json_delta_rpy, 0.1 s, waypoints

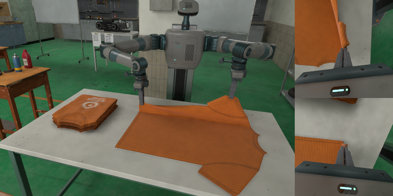R 587 -269 71, -13 3 -99, -98 17 14, 4. L 669 238 183, -13 2 -99, -98 17 13, 3. Base. Camera 1740 -118 627, -91 -9 -41, -11 99 1

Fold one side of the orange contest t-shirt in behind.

{"right": {"position": {"x": 1.9, "y": -1.5, "z": -0.6}, "rotation": {"roll": -0.5, "pitch": -0.6, "yaw": 0.0}, "grip": 0.00}, "left": {"position": {"x": 7.0, "y": -1.8, "z": 0.3}, "rotation": {"roll": -0.1, "pitch": 0.2, "yaw": 0.1}, "grip": 0.01}}
